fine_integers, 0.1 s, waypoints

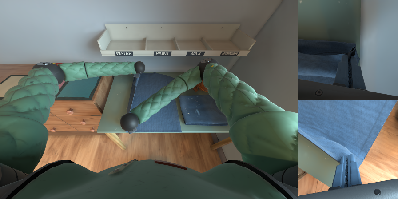R 416 144 837, 32 22 -92, -77 -51 -39, 2. L 906 132 892, 64 27 -72, 77 -22 60, 4. Base. Head 0 52. Camera 140 3 1481, 61 0 -79, 0 -100 0
41604,14384,83737,-24463,13118,-2637,196,90561,13165,89200,20377,17963,10368,361,0,0,0,5,9057

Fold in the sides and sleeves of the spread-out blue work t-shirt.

41525,13060,83703,-23963,13012,-2193,0,90582,9882,89106,20395,17949,10440,46,-1,3,1,5,9052
